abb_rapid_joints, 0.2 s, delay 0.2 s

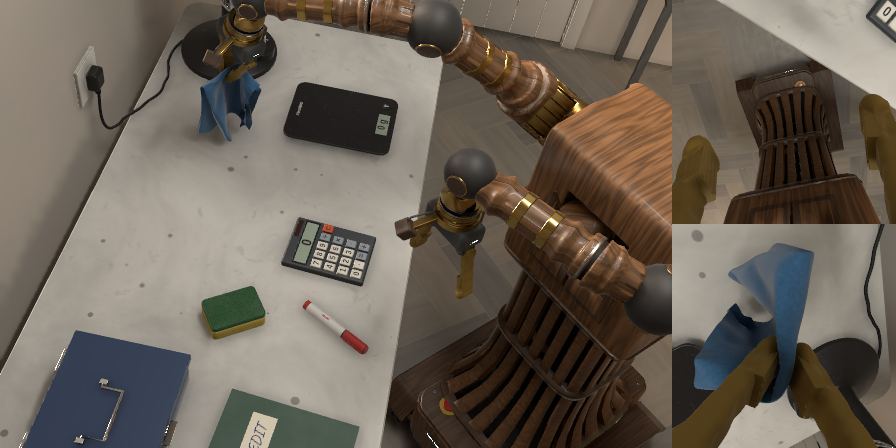R joints 135 14 -49 57 16 -68 -54, 486 -615 918, 4 -29 -95, 12 -95 30, 3. L joints 120 1 86 75 119 95 -106, 425 -62 920, 0 0 -100, 0 -100 0, 100. Torso joints 166. Camera 1096 444 1965, -42 -48 -77, -82 56 10
T_ROB_R: MoveAbsJ [134.8,13.7,-49.1,57.3,16.1,-67.7,-53.6], vmax, fine, tool0;
T_ROB_R: g_MoveTo 2.8;
T_ROB_L: MoveAbsJ [120.2,0.9,86.2,74.5,119.0,94.9,-106.1], vmax, fine, tool0;
T_ROB_L: g_MoveTo 100.0;
Set_torso [166.3];

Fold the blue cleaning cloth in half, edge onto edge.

T_ROB_R: MoveAbsJ [134.7,13.7,-49.1,57.2,16.1,-67.8,-53.6], vmax, fine, tool0;
T_ROB_R: g_MoveTo 0.0;
